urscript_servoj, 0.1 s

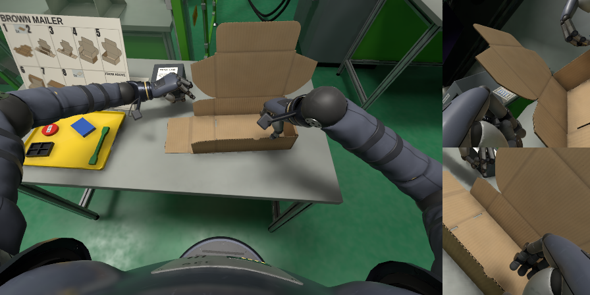R joints 44 40 -51 127 37 -87 44, 472 -113 920, 0 0 -100, 94 35 0, 31, tips 15 24 124, 21 70 125, 4 70 125, -13 70 121, -27 72 109. L joints 75 40 -112 60 26 51 52, 636 142 876, 26 -67 -69, -25 65 -72, 0, tips 21 -44 81, 18 -47 124, 6 -44 74, -10 -40 66, -22 -38 59. Torso joints 683. Camera 119 5 1380, 52 3 -85, 6 -100 0
servoj([0.7604, 0.7053, -0.8877, 2.2150, 0.6529, -1.5128, 0.7611]) # right
rq_move(172) # right
set_thumb([0.015, 0.024, 0.124]) # right
set_index([0.021, 0.070, 0.125]) # right
set_middle([0.004, 0.070, 0.125]) # right
set_ring([-0.013, 0.070, 0.121]) # right
set_little([-0.027, 0.072, 0.109]) # right
servoj([1.3044, 0.6941, -1.9592, 1.0551, 0.4511, 0.8936, 0.9101]) # left
rq_move(255) # left
set_thumb([0.021, -0.044, 0.081]) # left
set_index([0.018, -0.047, 0.124]) # left
set_middle([0.006, -0.044, 0.074]) # left
set_ring([-0.010, -0.040, 0.066]) # left
set_little([-0.022, -0.038, 0.059]) # left
set_torso([0.683])

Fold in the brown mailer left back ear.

servoj([0.7092, 0.6862, -0.9212, 2.1984, 0.5493, -1.5072, 0.8263]) # right
rq_move(171) # right
servoj([1.2913, 0.6751, -1.9513, 1.0448, 0.4545, 0.8829, 0.9014]) # left
set_index([0.018, -0.047, 0.125]) # left
set_middle([0.007, -0.043, 0.075]) # left
set_little([-0.022, -0.039, 0.060]) # left
